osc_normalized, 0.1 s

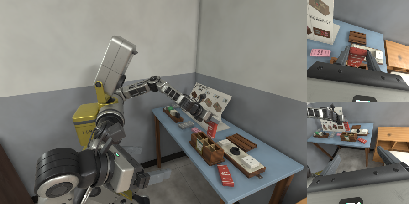R 179 -435 339, 80 38 -46, 46 -88 6, 110. L 596 -103 212, 80 4 -59, 11 -99 8, 49. Base. Camera 142 -724 628, 17 91 -38, 98 -21 -5

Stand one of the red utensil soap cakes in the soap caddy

[0.000, 0.000, 0.000, 0.000, 0.000, 0.000, -1.00, -0.013, -0.004, -0.019, 0.000, 0.000, 0.000, 0.34, 0.000, 0.000, 0.000]
